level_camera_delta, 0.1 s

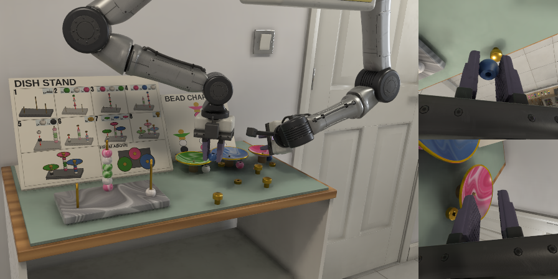R 199 390 1287, -35 44 83, -17 -90 41, 26. L 29 362 1053, 1 100 0, 98 -1 -19, 23. Base. Camera 1304, 2 29 96, 100 -5 0

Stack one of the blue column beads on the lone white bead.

R464505461500495500500 L450488476500514500477 B500500500
